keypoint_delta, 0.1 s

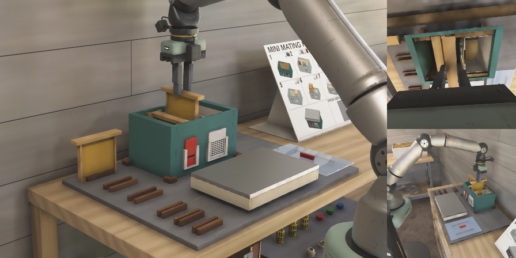R -18 348 1440, 0 100 0, 70 0 72, 23. Base. Camera 554, 1 30 95, 100 -3 0

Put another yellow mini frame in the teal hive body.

R500534500508500507494500493
